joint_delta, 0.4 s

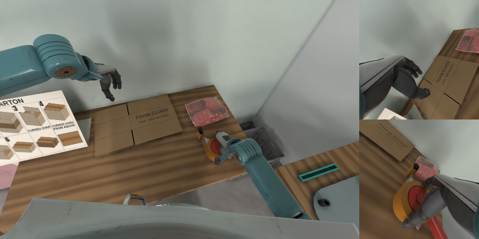R joints 2 17 -25 103 5 -59 18, 407 -154 879, 0 1 -100, 98 22 0, 96, tips 15 -10 123, 21 109 122, 5 106 125. L joints 77 63 -78 119 52 -72 60, 477 267 1143, 0 0 -100, -100 0 0, 46, tips 15 -16 125, 21 -77 125, 4 -77 125. Torso joints 469. Base. Head 4 54. Camera 99 5 1516, 59 4 -81, 7 -100 0

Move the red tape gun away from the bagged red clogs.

R461455546524367449636492t498531502i499471505m500479501 L500500500501500499501500t500499500i500500500m500499500 E499500
